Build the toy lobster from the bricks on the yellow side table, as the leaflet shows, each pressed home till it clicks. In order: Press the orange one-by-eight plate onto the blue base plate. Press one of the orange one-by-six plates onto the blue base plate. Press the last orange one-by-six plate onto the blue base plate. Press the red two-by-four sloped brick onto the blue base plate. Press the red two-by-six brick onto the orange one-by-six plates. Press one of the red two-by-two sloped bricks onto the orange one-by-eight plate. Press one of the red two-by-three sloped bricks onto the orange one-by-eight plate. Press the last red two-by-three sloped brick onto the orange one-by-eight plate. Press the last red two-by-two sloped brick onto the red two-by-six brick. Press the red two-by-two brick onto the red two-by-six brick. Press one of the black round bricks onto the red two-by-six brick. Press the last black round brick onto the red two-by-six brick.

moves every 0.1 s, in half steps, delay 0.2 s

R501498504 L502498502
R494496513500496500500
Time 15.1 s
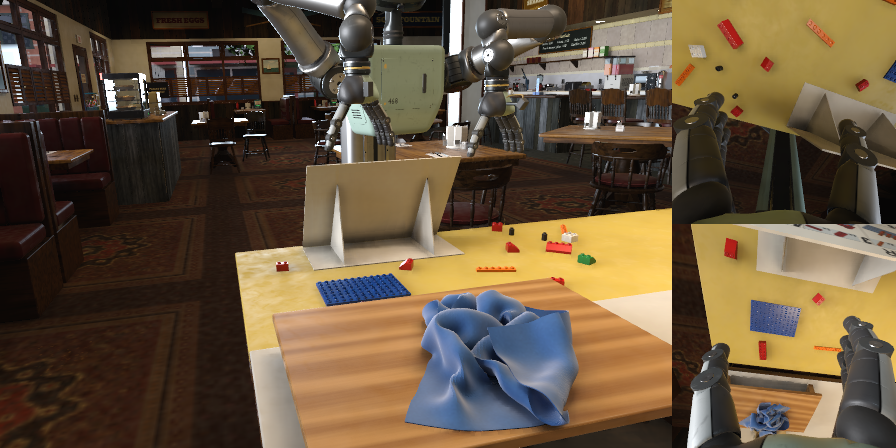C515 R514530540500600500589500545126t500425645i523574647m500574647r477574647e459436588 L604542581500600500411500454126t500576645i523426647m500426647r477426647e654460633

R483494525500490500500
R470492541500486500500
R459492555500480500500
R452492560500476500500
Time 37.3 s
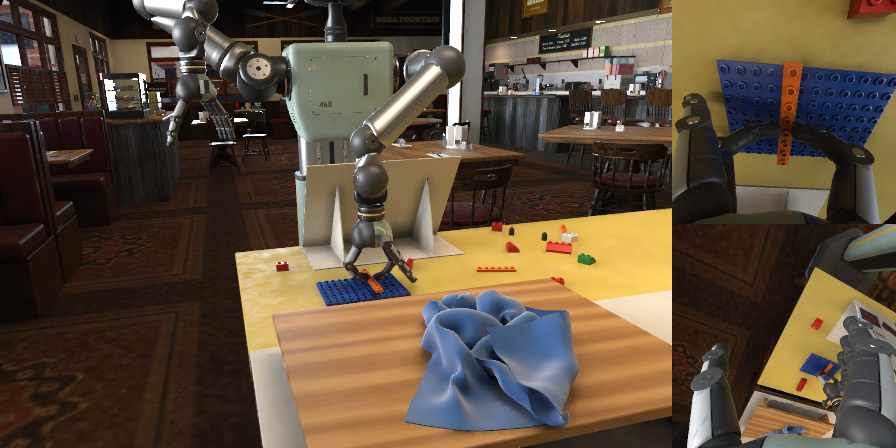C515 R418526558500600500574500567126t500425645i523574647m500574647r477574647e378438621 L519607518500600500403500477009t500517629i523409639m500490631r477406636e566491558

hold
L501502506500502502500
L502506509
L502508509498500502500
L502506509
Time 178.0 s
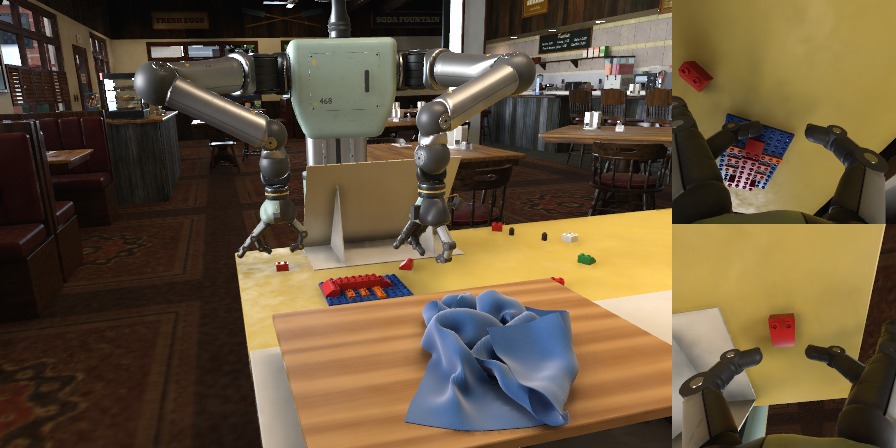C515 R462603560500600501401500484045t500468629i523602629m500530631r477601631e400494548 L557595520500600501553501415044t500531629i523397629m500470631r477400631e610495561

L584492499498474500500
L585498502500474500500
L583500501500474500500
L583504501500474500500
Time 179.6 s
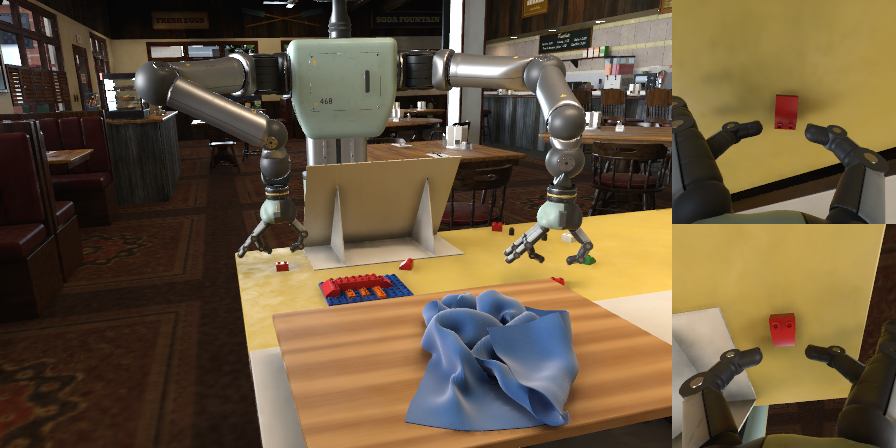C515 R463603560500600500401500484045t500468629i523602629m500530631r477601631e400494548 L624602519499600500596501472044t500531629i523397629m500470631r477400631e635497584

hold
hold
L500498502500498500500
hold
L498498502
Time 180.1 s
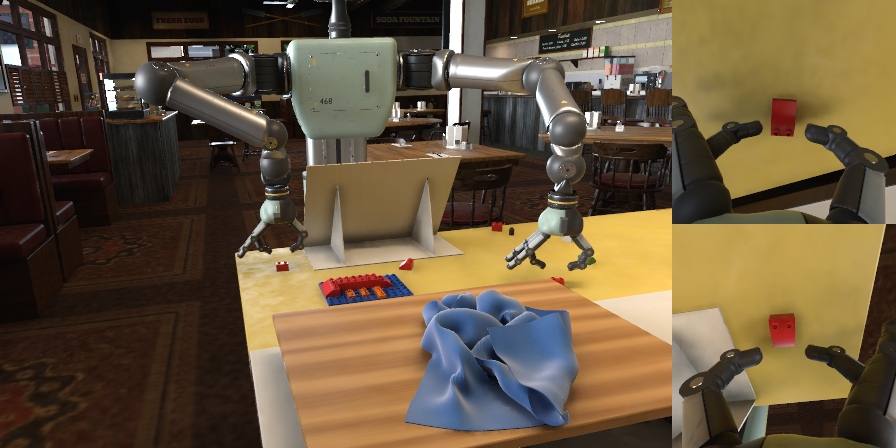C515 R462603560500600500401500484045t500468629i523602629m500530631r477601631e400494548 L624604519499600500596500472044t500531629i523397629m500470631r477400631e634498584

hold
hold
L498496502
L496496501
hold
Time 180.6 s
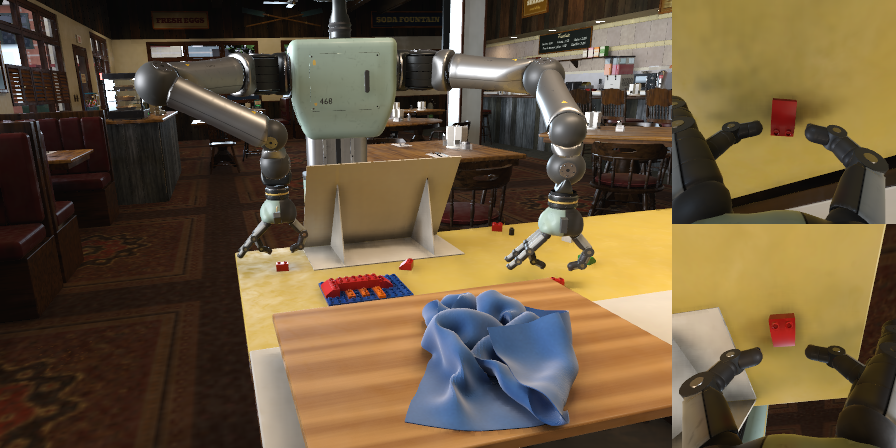C515 R462603560500600501401500484045t500468629i523602629m500530631r477601631e400494548 L624604519499600500596501472044t500531629i523397629m500470631r477400631e634498584

hold
hold
R498504502
R498510502
R498514500498502500500
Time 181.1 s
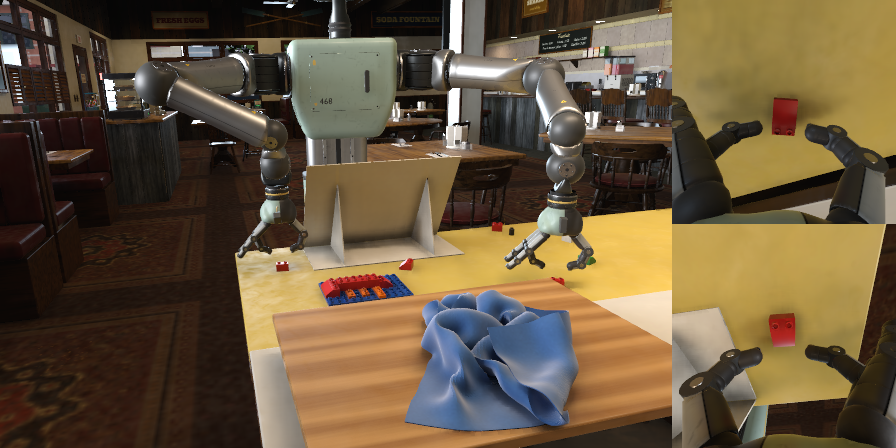C515 R462603560500600500401500484045t500468629i523602629m500530631r477601631e400494548 L624604519499600500596501472044t500531629i523397629m500470631r477400631e634498584

R500518500
R500522502
R500522502
R498518502
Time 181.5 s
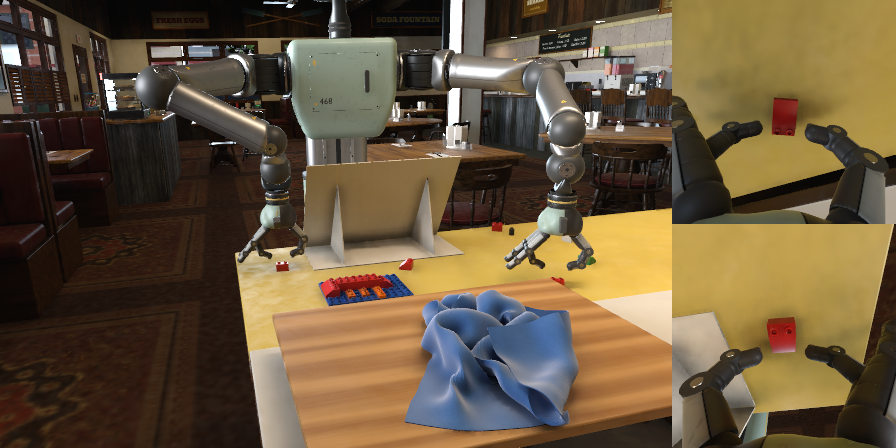C515 R462607560500600500401500485045t500468629i523602629m500530631r477601631e400497548 L624604519499600500596501472044t500531629i523397629m500470631r477400631e634498584

R498514502
R498510502
R500508502
hold
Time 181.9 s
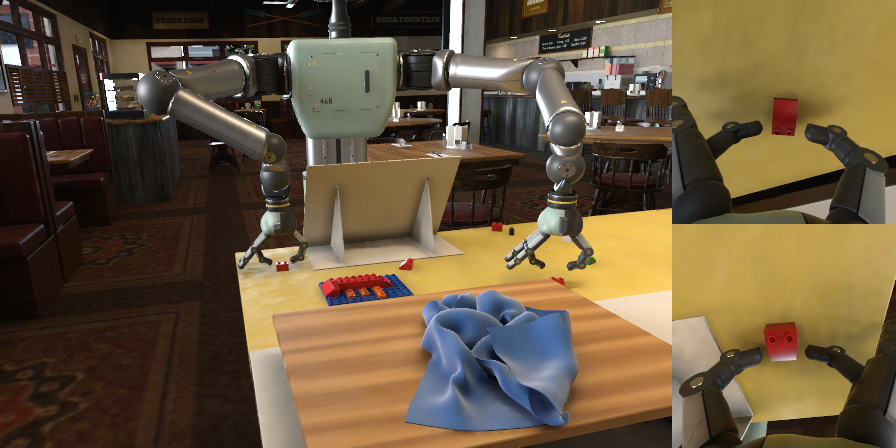C515 R462611560500600500401500485045t500468629i523602629m500530631r477601631e400500548 L624604519499600500596501472044t500531629i523397629m500470631r477400631e634498584

hold
hold
Rt500506500m500496500r500502498
Rt500507500m500495500
Rm500495500
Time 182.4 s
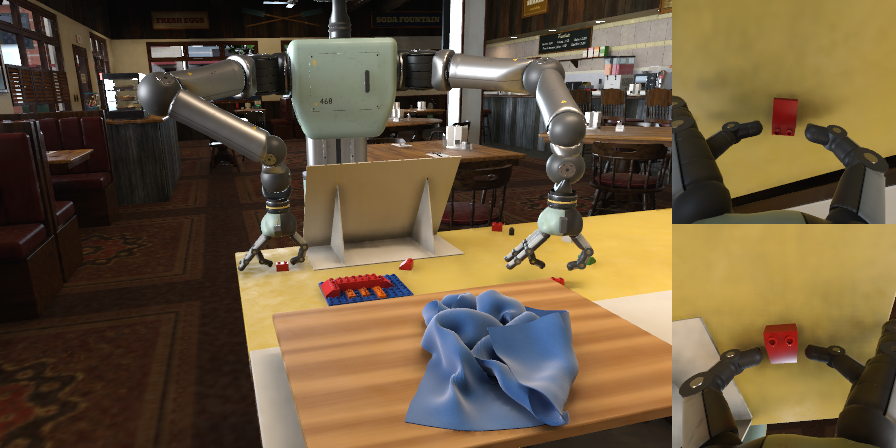C515 R462611560500600500401500485044t500468629i523602629m500530631r477601631e400500548 L624604519499600500596501472044t500531629i523397629m500470631r477400631e634498584

Rt500505500m500495500
Rm500495500
Rm500495500
Rt500502500m500495500
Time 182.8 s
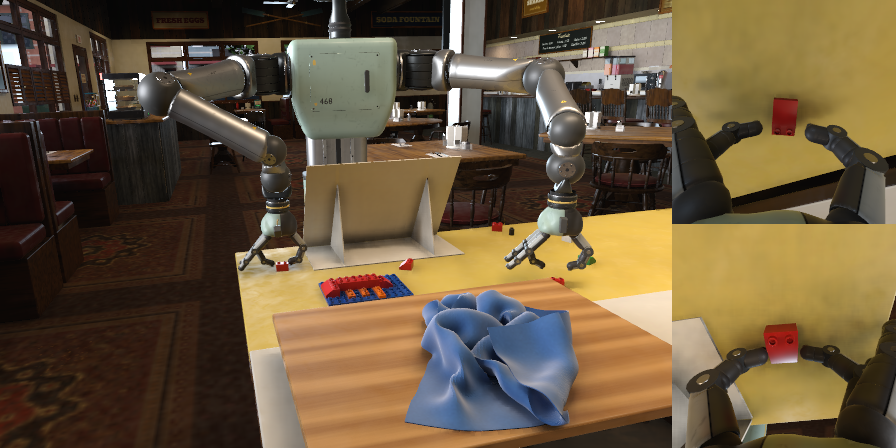C515 R462611560500600500401500485031t500475630i523602629m500523631r477600631e400500548 L624604519499600500596501472044t500531629i523397629m500470631r477400631e634498584

Rt500499499m500499499
Rt500501498i500498502m500496497r500501499
Rt500503497i500494505m500492496r500497502
Rt500505497m500491496r500494505
Rt500506498i500494505r500493505
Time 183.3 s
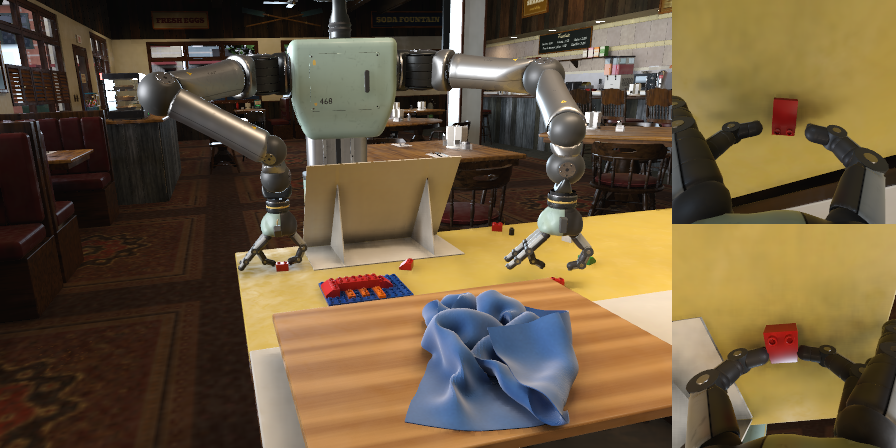C515 R462611560500600500401500485029t500475629i523602630m500521630r477600632e400500548 L624604519499600500596501472044t500531629i523397629m500470631r477400631e634498584

Ri500494505m500492497r500495504
Rt500506498i500493505r500496503
Ri500493505r500495503
R498496502i500493504r500497502
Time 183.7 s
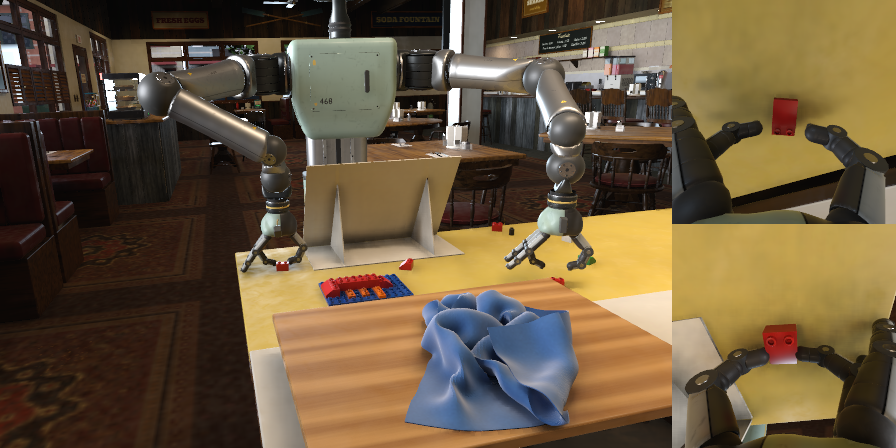C515 R462611560500600500401500485027t500475629i523595636m500520629r477592638e400500548 L624604519499600500596501472044t500531629i523397629m500470631r477400631e634498584

R498494502i500493504
R498490502i500493504r500496502
R498484502i500493504r500497502
R498482502
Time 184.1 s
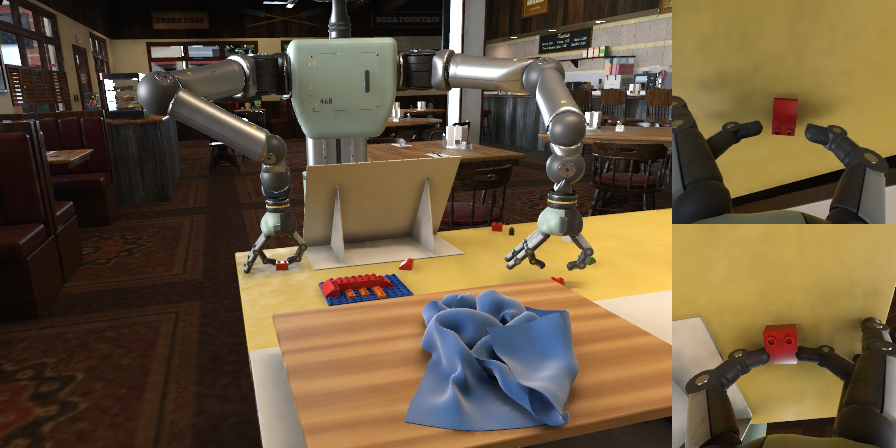C515 R462610560500600500401500485027t500476629i523586641m500520629r477589640e400499548 L624604519499600500596501472044t500531629i523397629m500470631r477400631e634498584

R498482502i500496502r500497502
R498482500r500499501
R498482500
R496482501i500498501r500501499
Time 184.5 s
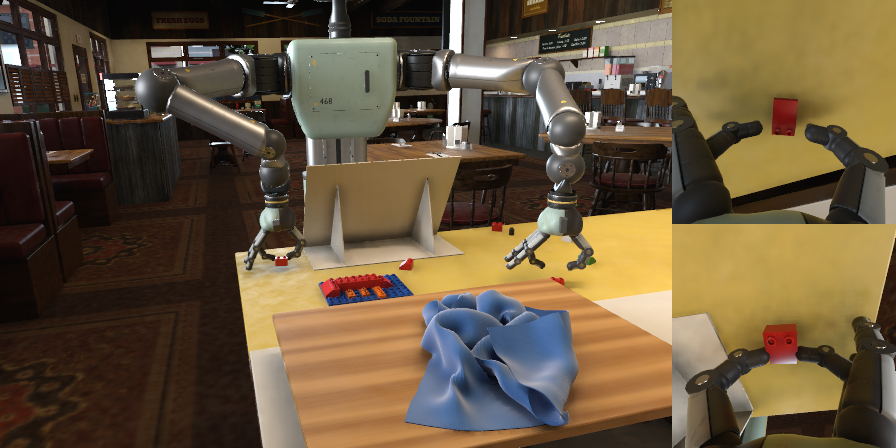C515 R462607560500600500401500485027t500476629i523581644m500520629r477586642e399497549 L624604519499600500596501472044t500531629i523397629m500470631r477400631e634498584

R496484501r500503498
R498486500
R500492500
R500494502
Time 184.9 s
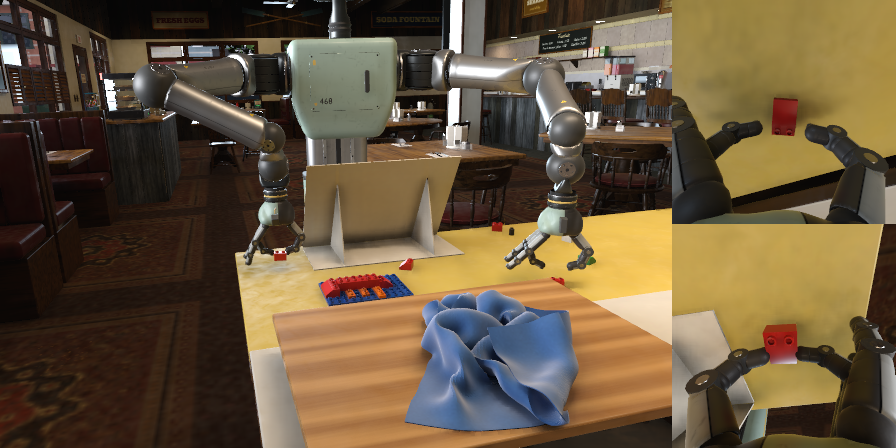C515 R461603560500600500401500485027t500476629i523579645m500520629r477585643e398495549 L624604519499600500596501472044t500531629i523397629m500470631r477400631e634498584

hold
hold
hold
Ri500506497m500492498
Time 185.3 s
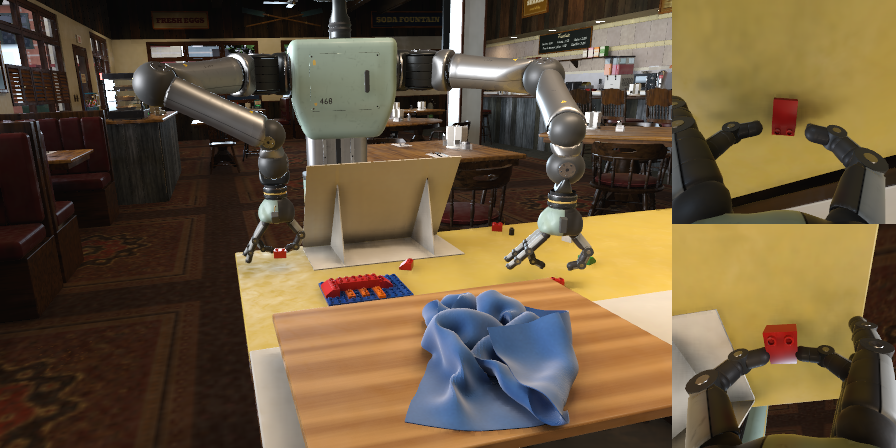C515 R461602560500600500401500485027t500476629i523579645m500520629r477587642e398494549 L624604519499600500596501472044t500531629i523397629m500470631r477400631e634498584

hold
Ri500506497
Ri500506496
Ri500506496
Ri500506496
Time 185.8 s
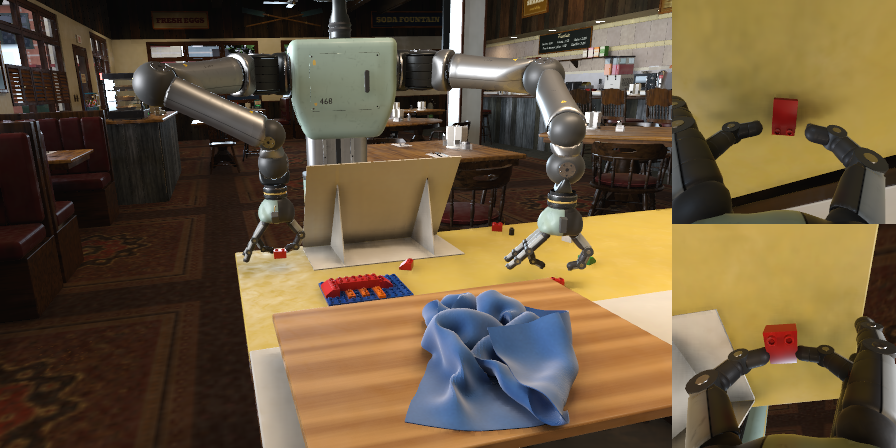C515 R461602560500600500401500485027t500476629i523585642m500520630r477587641e398494549 L624604519499600500596501472044t500531629i523397629m500470631r477400631e634498584

Ri500506496
Ri500506496
hold
hold
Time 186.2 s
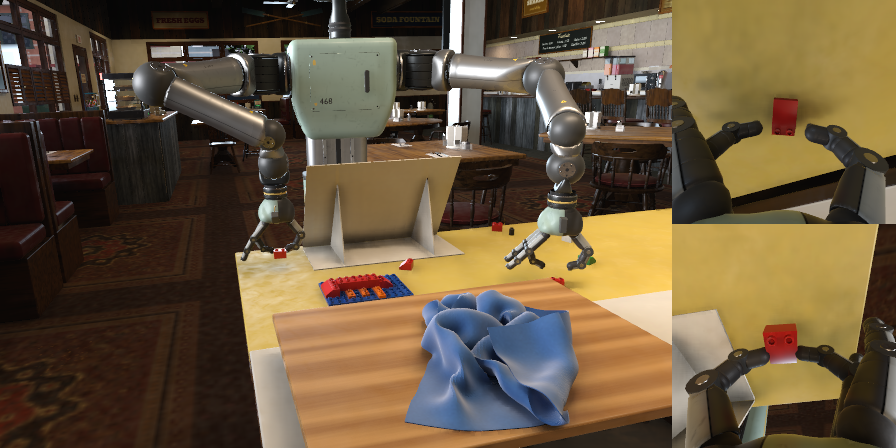C515 R461602560500600500401500485027t500476629i523592637m500520630r477587641e398494549 L624604519499600500596501472044t500531629i523397629m500470631r477400631e634498584

R492492486500504500500
R485482469500510500500
R479472451500514500500e479470514
R476470443500516500500
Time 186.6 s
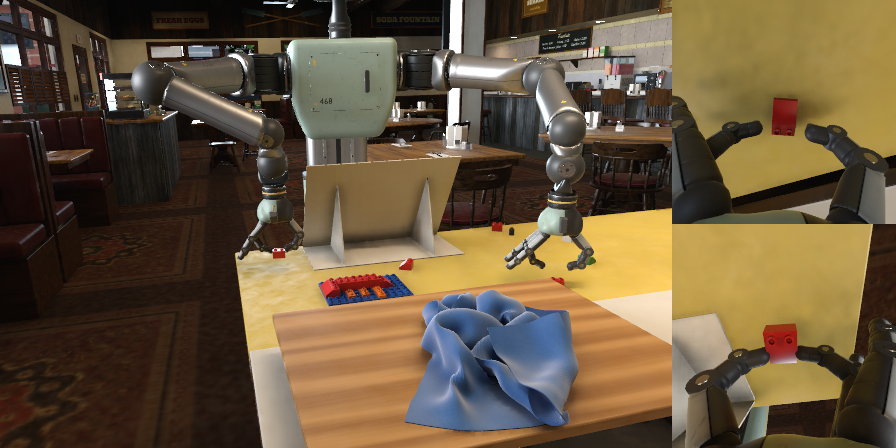C515 R460601556500600500401500488027t500476629i523594636m500520630r477587641e396493550 L624604519499600500596501472044t500531629i523397629m500470631r477400631e634498584

R480470441500518500500
R488472443502520500500
R504476444500524500500
R517484450500528500500
